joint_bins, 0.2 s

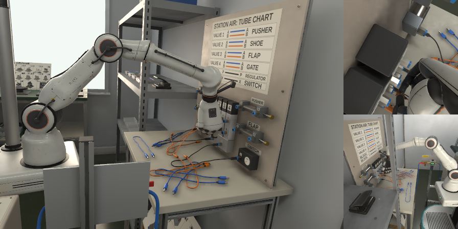R joints 17 36 71 -4 77 61, 770 -94 979, 33 73 -60, -6 -62 -79, 0, tips 25 53 154, 26 78 157, 9 64 89, -14 62 79, -31 59 72. Torso joints 469. Base. Camera 74 -988 1311, 46 85 -24, 88 -46 8

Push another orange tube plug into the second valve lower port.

127 131 123 127 130 129 0 127 128 129 128 128 129 128 128 128 128 128 128 128 128 128 128 128 128 128
